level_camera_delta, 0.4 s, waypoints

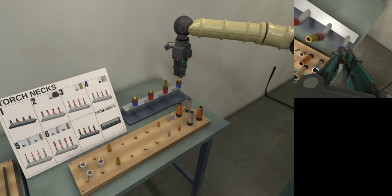R 155 500 918, 0 100 1, 65 0 76, 10. Camera 643, -1 58 81, 100 2 0

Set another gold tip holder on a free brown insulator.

R500505499500500500490
